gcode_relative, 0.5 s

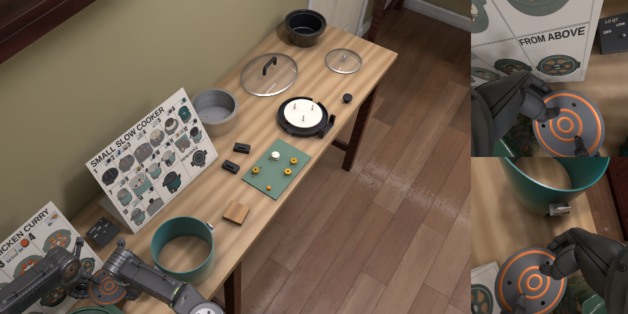R 589 103 78, 14 60 -79, -9 -79 -61, 18, tips 13 23 104, 18 56 105, 4 51 105, -11 54 102, -23 51 92. L 598 193 78, 0 -61 -79, -9 -79 61, 17, tips 13 -23 104, 17 -55 105, 4 -51 105, -11 -53 102, -24 -50 92. Base. Camera 38 -189 1399, 60 -4 -80, -7 -100 0

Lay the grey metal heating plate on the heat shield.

T1 G91 G1 X-1.1 Y-21.0 Z58.7 A0.0 B0.0 C0.0 S3.1
T1 M100 (index) -0.6 -0.9 0.1
T2 G91 G1 X-0.6 Y-21.5 Z58.1 A0.0 B0.0 C0.0 S2.5
